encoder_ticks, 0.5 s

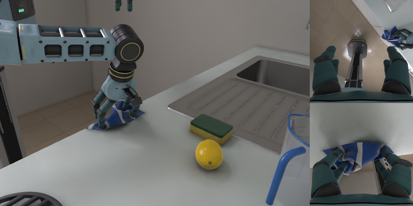R joints 53 67 -60 91 -87 89 -12, 444 -342 19, -15 24 -96, -84 -54 -1, 86, tips 19 -50 131, 19 52 131, -19 44 131, -19 -44 132. L joints 118 -8 -96 55 -62 98 -27, 467 -86 284, 0 0 -100, 0 -100 0, 112, tips 19 66 131, 19 -66 131, -19 -66 131, -19 66 131. Torso joints 738. Camera 490 -929 359, 10 88 -46, 100 -9 4
2656,2809,1363,3087,1054,3061,1909,86,19,-50,131,19,52,131,-19,44,131,-19,-44,132,3390,1960,958,2672,1344,3165,1744,112,19,66,131,19,-66,131,-19,-66,131,-19,66,131,738

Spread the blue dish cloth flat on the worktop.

2652,2802,1350,3140,1044,3087,1834,81,19,-48,132,19,49,132,-19,44,131,-19,-44,132,3390,1958,958,2669,1344,3166,1743,112,19,66,131,19,-66,131,-19,-66,131,-19,66,131,737
